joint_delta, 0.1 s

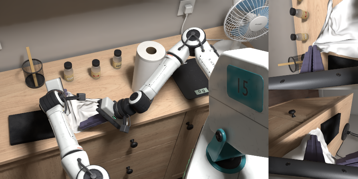R joints 99 47 -118 121 -151 48 -4, 555 -121 877, 71 28 -64, 62 19 76, 0. L joints 91 -7 -93 35 -64 48 -106, 666 -175 950, 29 -67 -69, -54 48 -69, 2. Torso joints 306. Camera 176 516 1962, 19 -62 -76, -92 -39 9

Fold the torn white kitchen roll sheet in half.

R493523519580485627611530 L499500500500500500500501
